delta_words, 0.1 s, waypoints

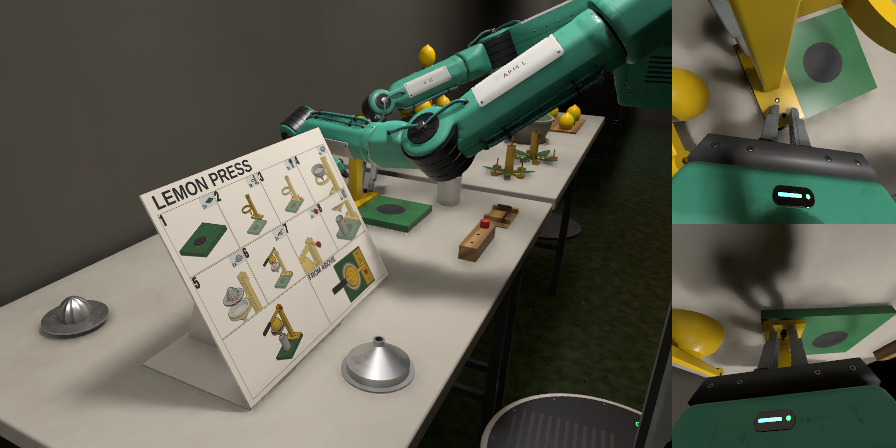R 75 458 1342, -16 86 -48, 95 0 -31, 16. L 20 458 1245, 44 86 24, 48 0 -88, 15. Base. Camera 500, 0 39 92, 100 0 0

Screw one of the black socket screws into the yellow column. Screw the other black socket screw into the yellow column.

R near 1 ccw 26 L right 1 down 1 ccw 28 B500500500
